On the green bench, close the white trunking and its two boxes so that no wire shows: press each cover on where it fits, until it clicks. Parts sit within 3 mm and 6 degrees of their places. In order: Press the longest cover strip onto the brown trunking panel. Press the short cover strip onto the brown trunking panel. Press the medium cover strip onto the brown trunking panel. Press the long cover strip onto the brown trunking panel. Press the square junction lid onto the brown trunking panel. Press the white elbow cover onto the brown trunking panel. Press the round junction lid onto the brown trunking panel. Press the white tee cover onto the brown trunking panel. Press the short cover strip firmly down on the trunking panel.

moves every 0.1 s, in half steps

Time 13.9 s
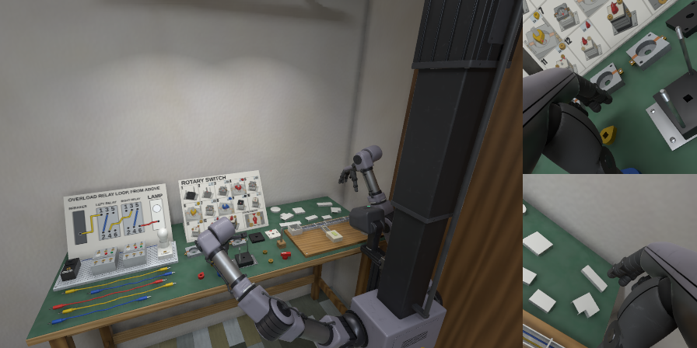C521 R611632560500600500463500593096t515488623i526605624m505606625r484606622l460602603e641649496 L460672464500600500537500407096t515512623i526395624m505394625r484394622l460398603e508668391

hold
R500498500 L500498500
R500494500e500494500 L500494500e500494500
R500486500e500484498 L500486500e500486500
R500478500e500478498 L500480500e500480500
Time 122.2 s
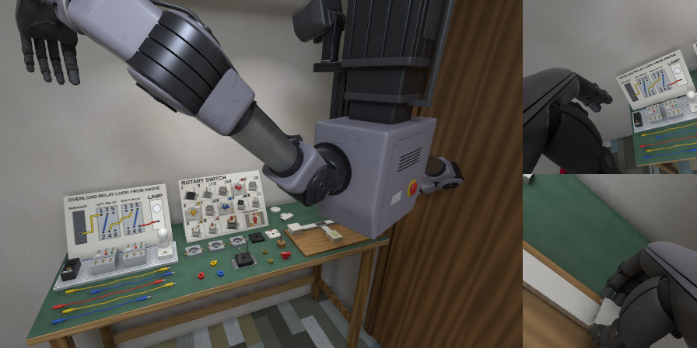C521 R611673555501600500460500592029t515526624i523570625m505569625r488543556l472540551e677589485 L404502386500600500566500425096t515512623i526395624m505394625r484394622l460398603e474498333

R500500500
hold
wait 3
R500502502502502502500
R500504502504502502500
R498506502
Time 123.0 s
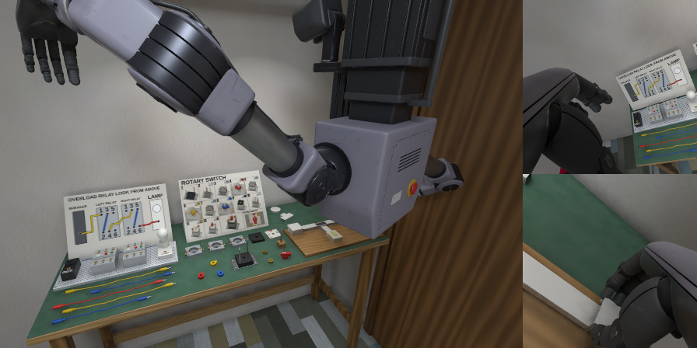C521 R611673555501600502461499592029t515526624i523570625m505569625r488543556l472540551e677591483 L404502386500600500566500425096t515512623i526395624m505394625r484394622l460398603e474498333

hold
hold
hold
hold
R500502498
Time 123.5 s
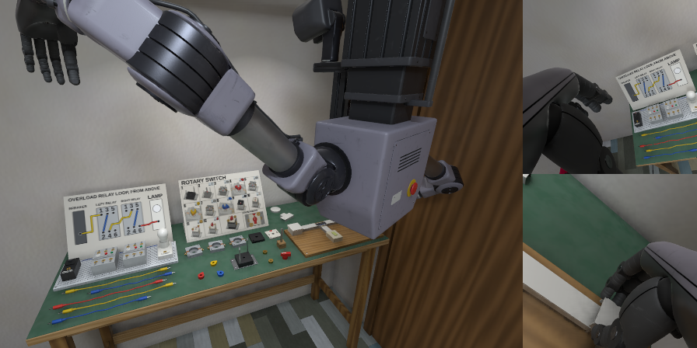C521 R611674556500600502461498592029t515526624i523570625m505569625r488543556l472540551e677593482 L404502386500600500566500425096t515512623i526395624m505394625r484394622l460398603e474498333

hold
R500502498
R500502498
hold
hold
R500500500
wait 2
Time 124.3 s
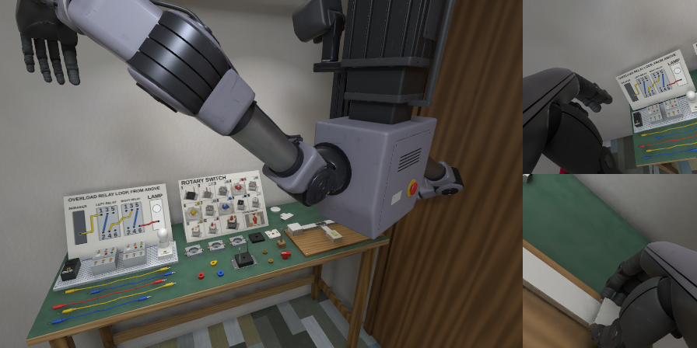C521 R611674555500600502461498592029t515526624i523570625m505569625r488543556l472540551e676594481 L404502386500600500566500425096t515512623i526395624m505394625r484394622l460398603e474498333

hold
R500502498
hold
R500504498
hold
R500506500
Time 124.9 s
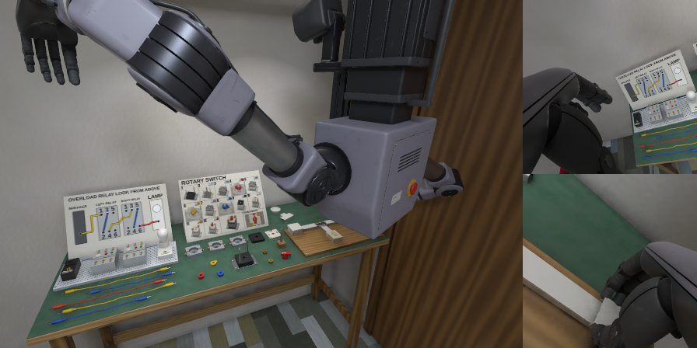C521 R611675555500600502461498592029t515526624i523570625m505570625r488543556l472540551e676595480 L404502386500600500566500425096t515512623i526395624m505394625r484394622l460398603e474498333

hold
R500504500
R502504500
R500506500
R500506500
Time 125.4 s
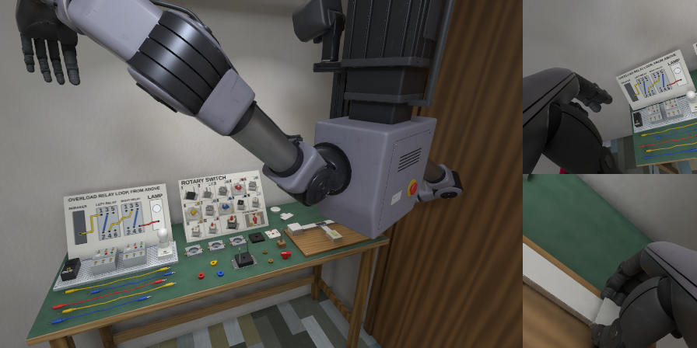C521 R611676555500600502461498592029t515526624i523570625m505569625r488543556l472540551e675597479 L404502386500600500566500425096t515512623i526395624m505394625r484394622l460398603e474498333

hold
R500504500
R500504498
R498504498t504527491m500485494
hold
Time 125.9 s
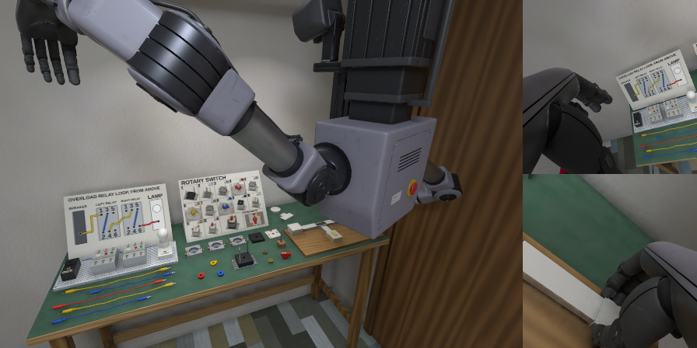C521 R611677555500600502461498592029t515526624i523570625m505569625r488543556l472540551e674599478 L404502386500600500566500425096t515512623i526395624m505394625r484394622l460398603e474497333

R500504500
R500506500
R500506498
R500500500
R500500498
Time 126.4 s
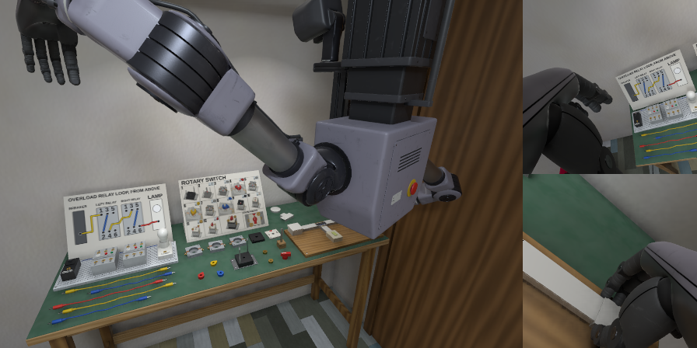C521 R611677555501600502461498592029t515525624i522569625m505569625r488543556l472540551e674599478 L404502386500600500566500425096t515512623i526395624m505394625r484394622l460398603e474498333

hold
hold
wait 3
R500502500500500502500
R500504500498500506500
R500506500
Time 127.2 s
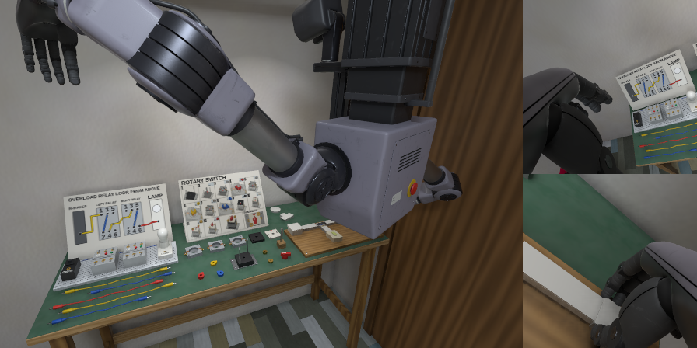C521 R611677555499600502461498592029t515525624i522569625m505569625r488543556l472540551e675598478 L404502386500600500566500425096t515512623i526395624m505394625r484394622l460398603e474497333

R500508500498502504500
R500508498
R500510498
hold
R500512496
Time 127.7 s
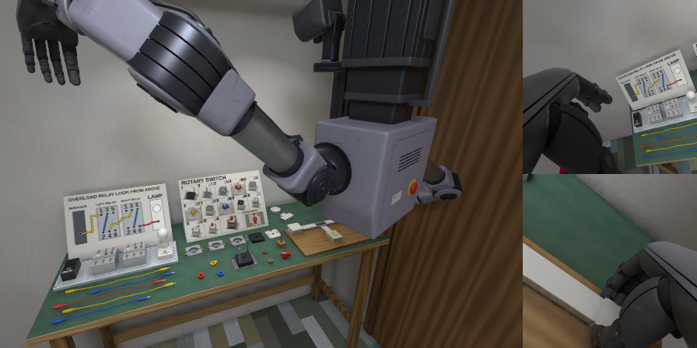C521 R611677555497600501461498592029t515525624i522569625m505569625r488543556l472540551e675598478 L404502386500600500566500425096t515512623i526395624m505394625r484394622l460398603e474498333

hold
R498502498
R500502496
hold
hold
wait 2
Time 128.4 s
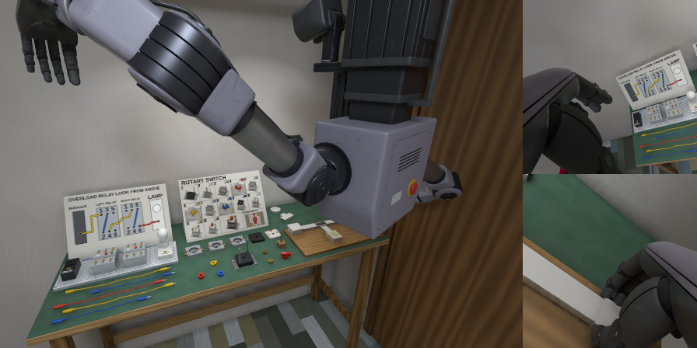C521 R611677555497600501461498592029t515525624i522569625m505569625r488543556l472540551e675597479 L404502386500600500566500425096t515512623i526395624m505394625r484394622l460398603e474498333

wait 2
R500502498
R500502496
hold
R500502496
R500500496
R500500498
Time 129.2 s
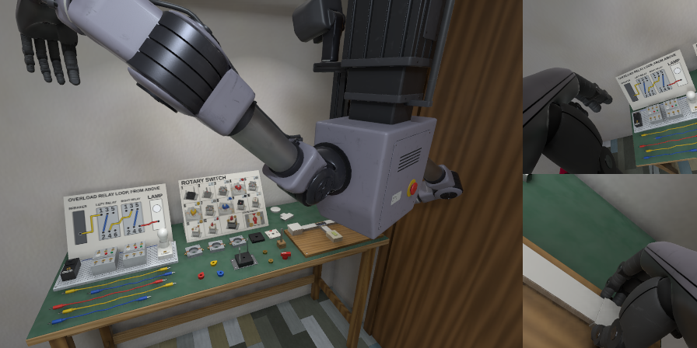C521 R611677555497600501461498592029t515525624i522569625m505569625r488543556l472540551e675597479 L404502386500600500566500425096t515512623i526395624m505394625r484394622l460398603e474498333

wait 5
R500502496t503521494i499489497m500489496
Rt501507499i500496499m500496499
Rt500499500i500501500m500501500
hold
Rt500499500
Rt500499500i500501500m500500499
Rt500497500i500502500m500502500
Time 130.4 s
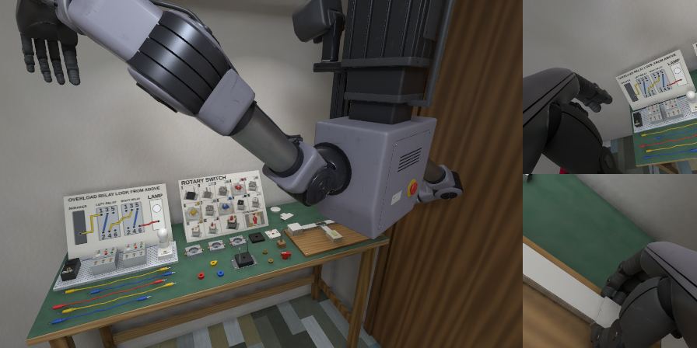C521 R611677555497600501461498592034t515523624i523572625m505572625r488543556l472540551e675597479 L404502386500600500566500425096t515512623i526395624m505394625r484394622l460398603e474498333

Rt500493500i501506500m500506500r500499503l500499502
Rt500494500i501506500m500506500r500498506l501498505
Ri500503500m500504500r500497507l501498506
Ri500499500m500500501r500499506l500498505
Rm500499500r500500504l500500504
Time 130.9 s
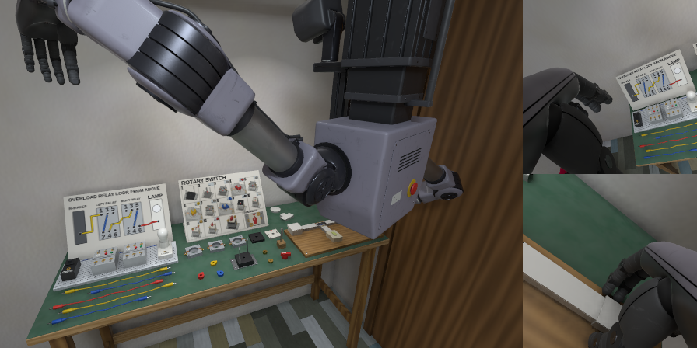C521 R611677555497600501461498592046t515517624i523577625m505578625r489540563l473538557e675597479 L404502386500600500566500425096t515512623i526395624m505394625r484394622l460398603e474498333

Ri500499500r500500503
Rl500500502
hold
R500496500t500498500i500502500m500502500
R500480500t500495500i501506500m500505500
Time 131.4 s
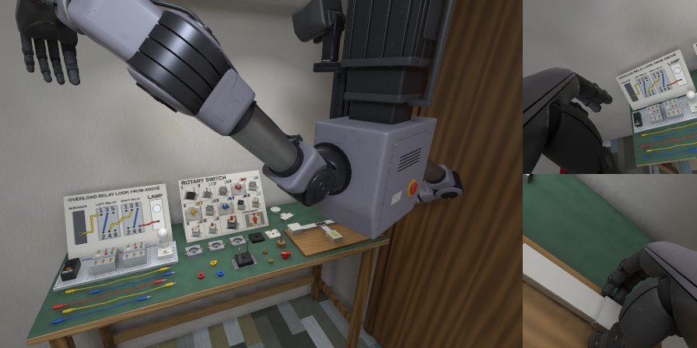C521 R611677555497600501462498592047t515516624i523577625m505578625r489540566l473537560e675597479 L404501386500600500566500425096t515512623i526395624m505394625r484394622l460398603e474498333

R494466500t500491500i501509500m500508500
R469466510t500489500i501510500m500510500
R441478519500502500500t500489500i501511500m500511500
R424488524t501489500i501511500m500512500
R426496526500502498500t501492500
